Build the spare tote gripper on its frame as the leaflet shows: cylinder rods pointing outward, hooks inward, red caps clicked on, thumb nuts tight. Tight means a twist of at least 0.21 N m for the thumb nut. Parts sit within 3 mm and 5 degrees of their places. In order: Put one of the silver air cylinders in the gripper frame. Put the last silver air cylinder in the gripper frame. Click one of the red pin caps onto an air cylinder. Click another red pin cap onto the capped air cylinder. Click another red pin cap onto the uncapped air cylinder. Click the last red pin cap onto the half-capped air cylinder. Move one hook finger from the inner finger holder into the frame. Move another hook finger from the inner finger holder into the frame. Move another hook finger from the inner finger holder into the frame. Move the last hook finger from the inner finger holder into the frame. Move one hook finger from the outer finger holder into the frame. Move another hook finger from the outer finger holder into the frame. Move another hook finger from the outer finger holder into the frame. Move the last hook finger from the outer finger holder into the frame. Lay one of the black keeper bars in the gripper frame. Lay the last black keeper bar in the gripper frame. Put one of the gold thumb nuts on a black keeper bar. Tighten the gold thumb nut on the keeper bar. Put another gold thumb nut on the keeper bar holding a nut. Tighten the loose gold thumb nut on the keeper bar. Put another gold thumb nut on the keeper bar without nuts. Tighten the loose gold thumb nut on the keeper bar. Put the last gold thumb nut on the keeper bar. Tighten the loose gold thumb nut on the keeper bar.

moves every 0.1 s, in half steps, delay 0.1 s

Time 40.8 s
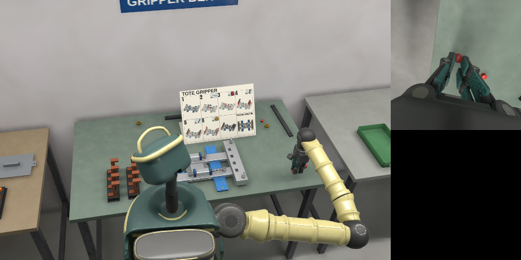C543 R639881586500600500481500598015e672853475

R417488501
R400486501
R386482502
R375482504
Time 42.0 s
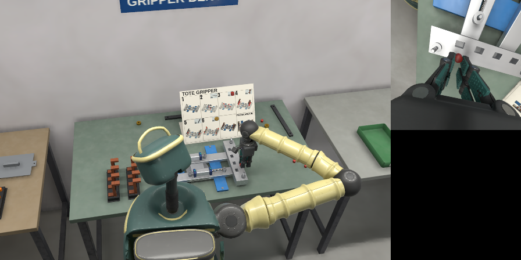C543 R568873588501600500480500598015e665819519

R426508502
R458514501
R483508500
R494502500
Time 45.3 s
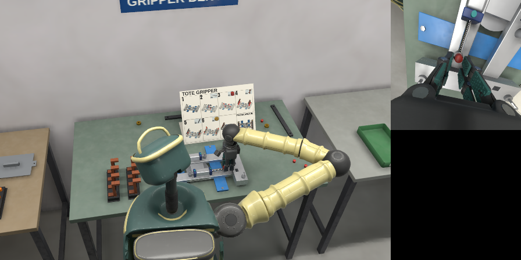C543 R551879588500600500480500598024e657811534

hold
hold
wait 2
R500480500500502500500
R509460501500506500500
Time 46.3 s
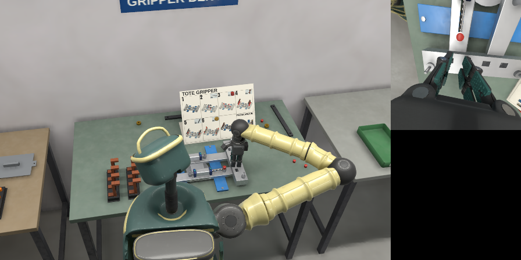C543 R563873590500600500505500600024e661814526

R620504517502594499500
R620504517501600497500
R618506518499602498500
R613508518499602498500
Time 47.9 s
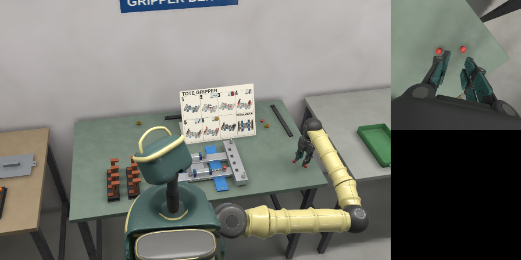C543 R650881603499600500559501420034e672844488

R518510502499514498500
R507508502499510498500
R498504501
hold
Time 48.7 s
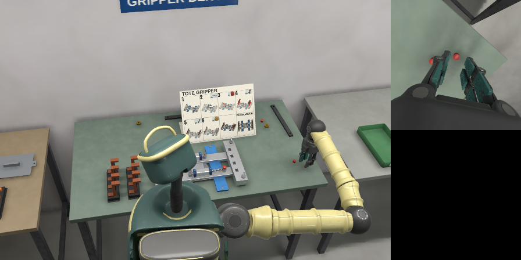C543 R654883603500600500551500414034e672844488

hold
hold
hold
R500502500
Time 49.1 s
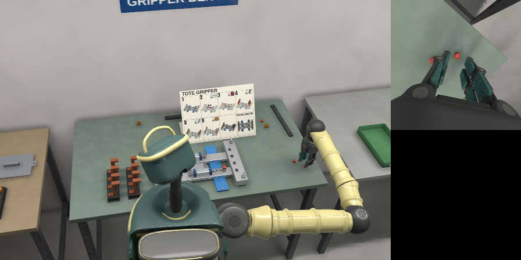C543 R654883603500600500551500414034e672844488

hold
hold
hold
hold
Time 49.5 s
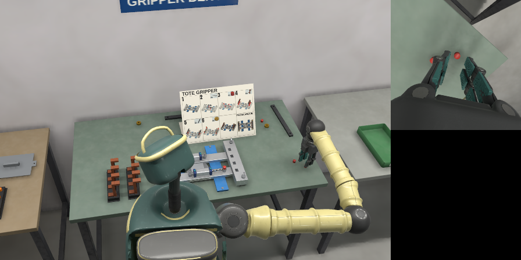C543 R654883604500600500551500414034e672844488

R502504499
R502504499
hold
R500502500
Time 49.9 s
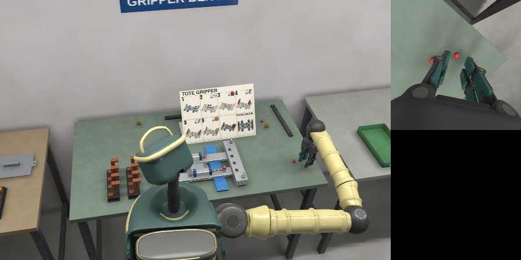C543 R654884603500600500551500414034e672844487

hold
R497502499
R494516496
R491532493
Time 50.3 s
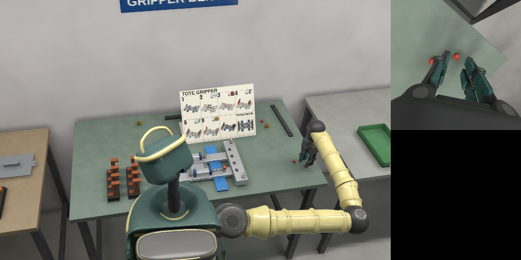C543 R654884603500600500551500414034e672844487

R492536495
R495530498
R497522499
R497514499
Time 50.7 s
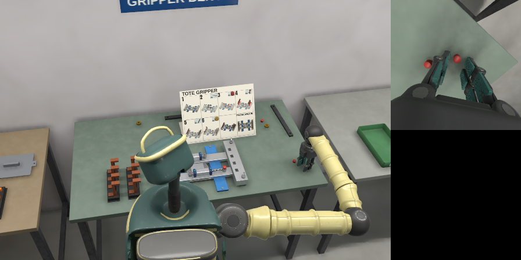C543 R653892603500600500551500414034e672845486

hold
hold
hold
R497500499500500500474
hold
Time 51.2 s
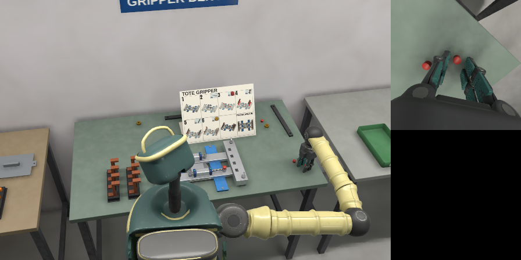C543 R653893603499600500551500414034e672846485

hold
hold
hold
hold
hold
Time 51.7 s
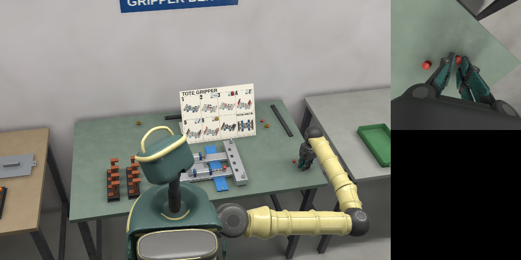C543 R653893602499600500551500414014e672846485

hold
R496498500
hold
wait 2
R498476501
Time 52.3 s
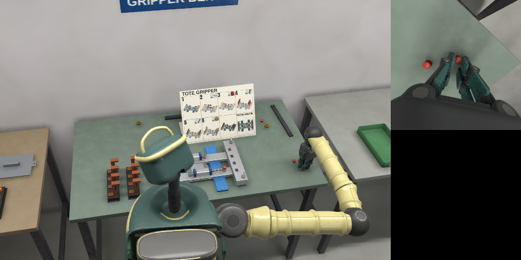C543 R653893602499600500551500414014e672846485

R497454499
R497448499
R497456499
R498472501
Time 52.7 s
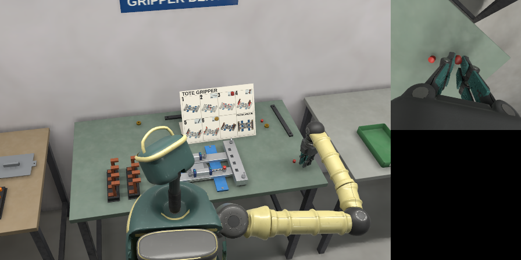C543 R653884602499600500551501414014e672845486

R497492499499500498500
hold
hold
R475498496
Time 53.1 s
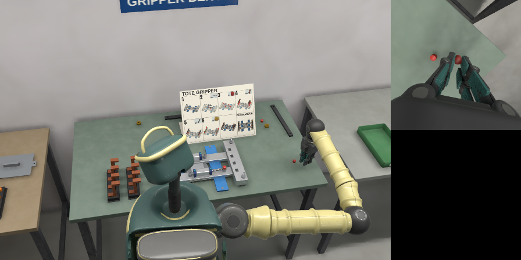C543 R653881602500600500551500414014e672844487

R452496492
R441496490
R432494489
R423492488
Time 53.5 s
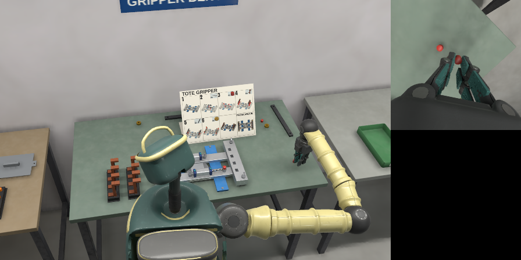C543 R643881601500600500551500414014e672844487

R418492486501502502500
R411494484
R402492483
R391492483
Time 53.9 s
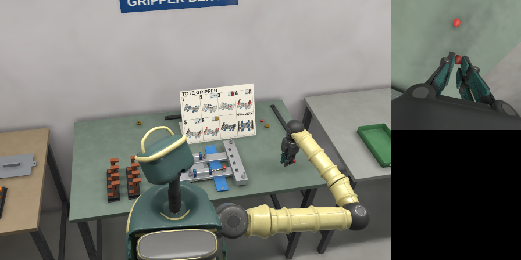C543 R624879598500600501550500414014e672842490

R387492482498502501500
R384490481
R383490479499502503500
R381492478
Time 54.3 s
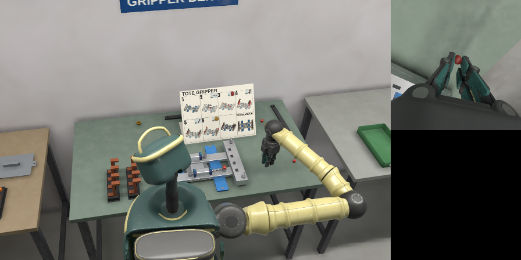C543 R598876594501600500550499413014e671835499

R383492479501502504500
R380490481
R375488480499502503500e468440585
R375488478
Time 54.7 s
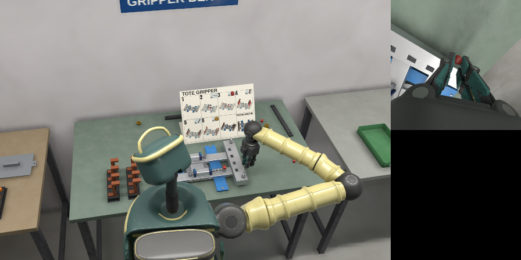C543 R572874589501600501548500413014e667823513

R375488478499502503500
R377486480501502502500
R375488480501502502500
R373490481e424434599
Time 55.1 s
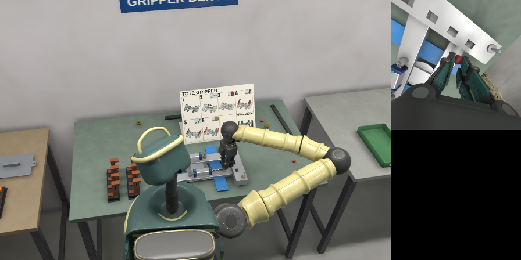C543 R546872584501600500547500412014e656807534

R373490479499502503500e414440600
R375494478e403440596
R377498480501502502500e398446592
R386506481
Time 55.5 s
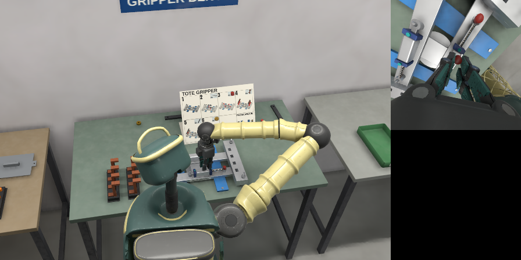C543 R519870580501600500546500411014e636792556

R403514485
R434520490
R464522494
R487514499
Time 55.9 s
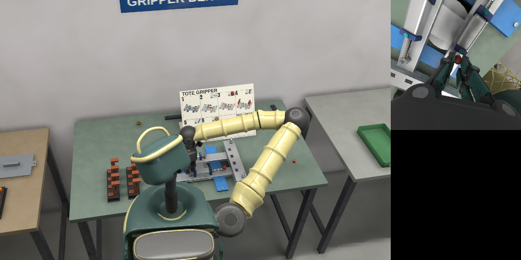C543 R501874577501600500545500411014e616784571

R496504501
hold
hold
hold
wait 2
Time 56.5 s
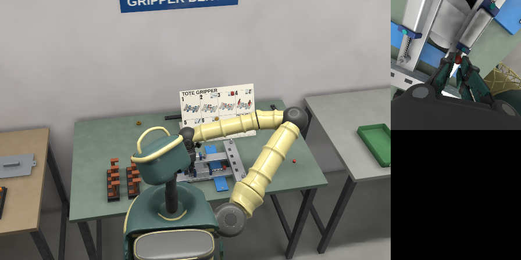C543 R500875577500600500545500411014e615785573

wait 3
R500500500
hold
hold
R497504497
R494510496
R495514498
R497514499
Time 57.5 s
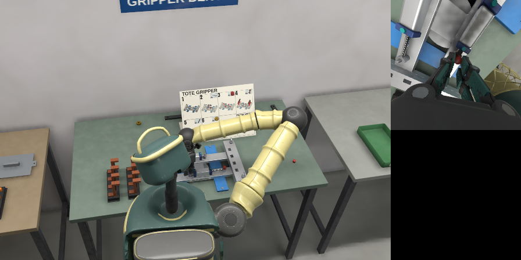C543 R499876577500600500545500411014e614785574

R500514500
R499516498
R499518498
R499516498
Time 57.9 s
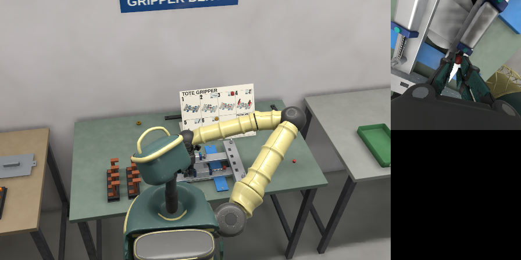C543 R499879577501600501545500411014e613786575

hold
R501516497
Re508522505
hold
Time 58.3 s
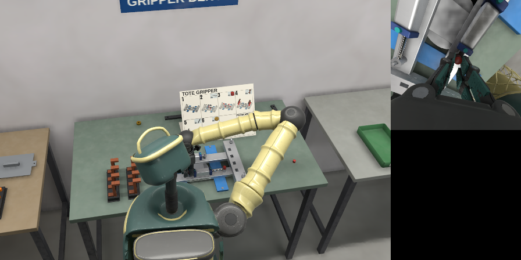C543 R499879577501600501545501411014e613786575

hold
R499506498
R499498496
R499496496
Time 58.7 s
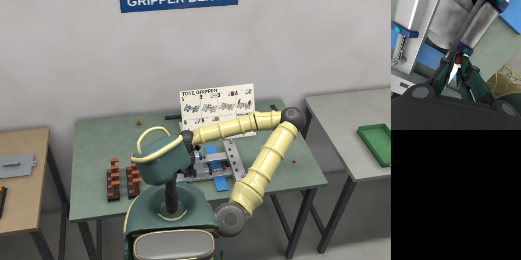C543 R499879577501600501545500411014e613787575

hold
hold
R499498496498500501514
R499498496498500501509
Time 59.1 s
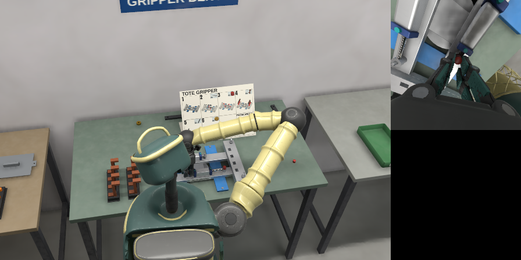C543 R499879577500600500546500411014e613787575

R499500498
hold
R500500500
hold
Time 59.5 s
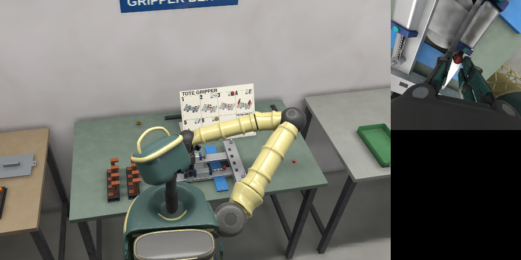C543 R499879577500600500546500411024e614788575

hold
hold
R503480501
R510462503
R540466509
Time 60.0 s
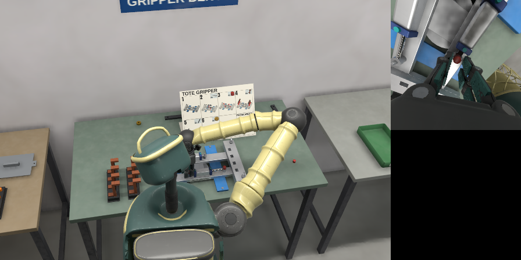C543 R499878577500600500546500411024e614787574

R575480519
R604492527e602538426
R617498529500498500510e607554415
R620500530e601560411
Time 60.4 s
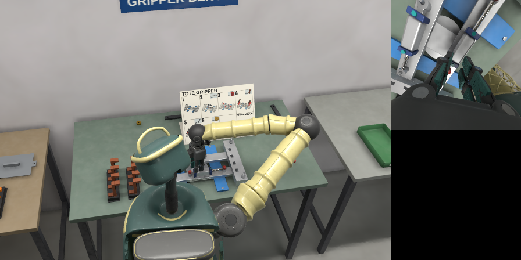C543 R514873580499600500546500411024e630790562

R617502529
R618506531501498497500
R621506532
R620506530499498498500
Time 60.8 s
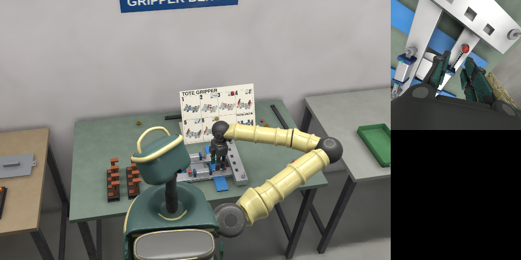C543 R541873587499600500547501412034e651803542

R620506530499498498500
R620506530501498497500
R618506531
R619506533500498496500
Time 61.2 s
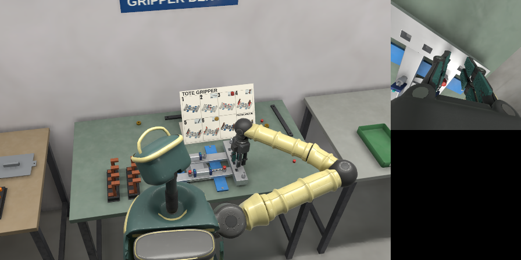C543 R567875594498600500548501412034e663817522

R621504532
R620504530501498497500
R620506530
R618506531501498497500
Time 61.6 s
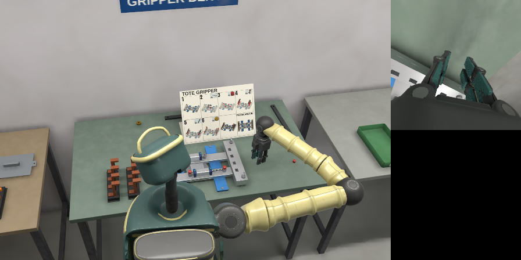C543 R594876600499600500549501413034e669828508

R616506531
R611508529499498496500
R602510526
R588510523501498497500
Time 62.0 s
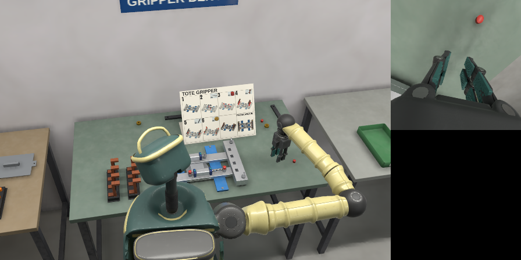C543 R619878607499600500551500414034e671834500

R575512519
R557512515
R539512513
R524512508
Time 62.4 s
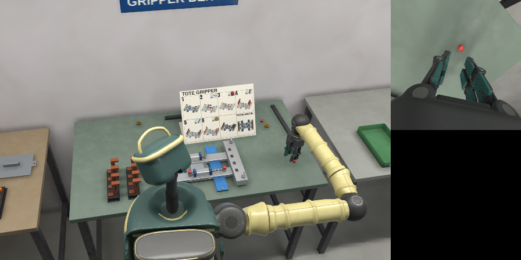C543 R636881611499600500551501414034e671837497

R512510504
R501506502
hold
R494496500
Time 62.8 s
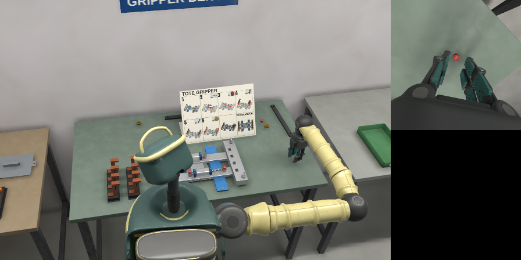C543 R641884612499600500551500414034e671837497

hold
hold
hold
hold
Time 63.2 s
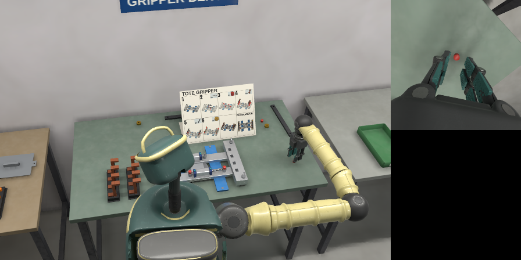C543 R640883612500600500551500414034e671837498

hold
R492518495
R488534492
R493538494
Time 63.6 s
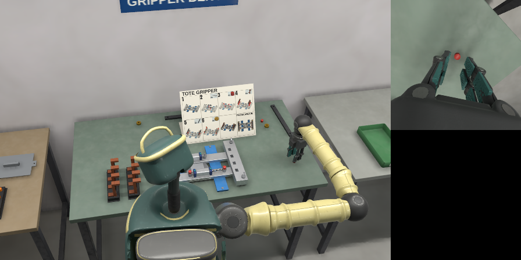C543 R639885612500600500551500414034e671837497

R499534498
R500526500
R502516499
hold
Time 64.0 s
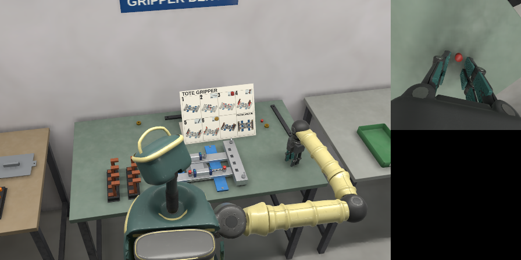C543 R638892611500600500551500414034e671838497

hold
hold
R497498499500500500474
hold
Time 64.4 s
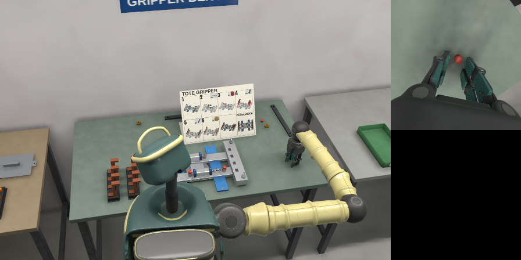C543 R639893611500600500551500414034e671838496

hold
hold
hold
hold
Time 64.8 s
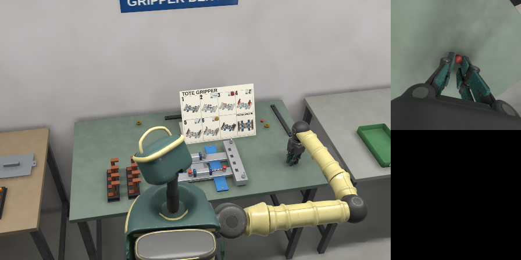C543 R639893611500600500551500414015e671838496

hold
hold
hold
hold
hold
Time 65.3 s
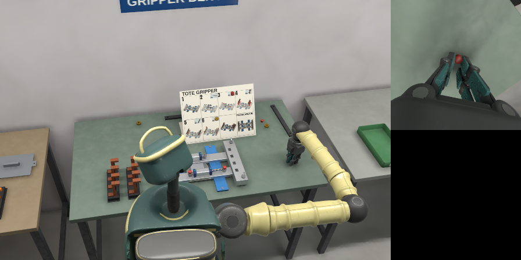C543 R638892611500600500551500414015e671838496

R497500499
R497500499
hold
hold
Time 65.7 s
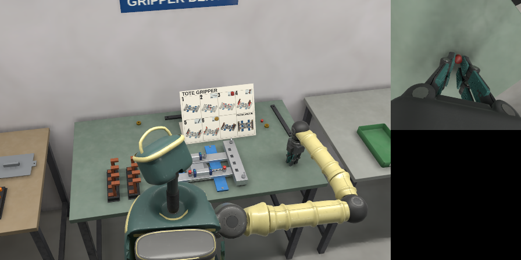C543 R638892611500600500551500414015e671838496

R500476500
R500452500
R499446498
R497454499
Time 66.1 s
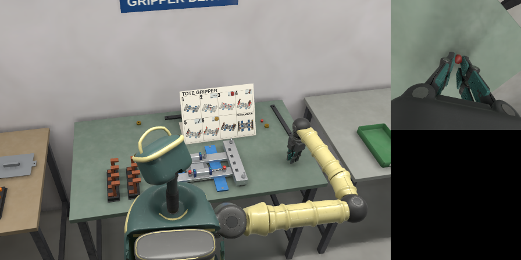C543 R638886611500600501551501414015e671838497

R498472501
hold
hold
hold
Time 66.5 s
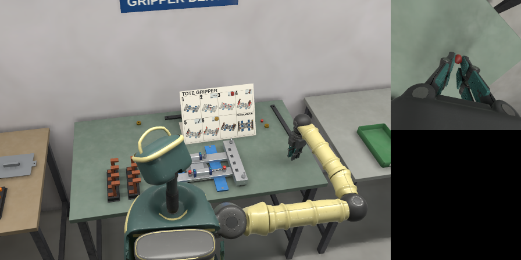C543 R638881611500600500551500414015e671837497

hold
hold
hold
R500500500
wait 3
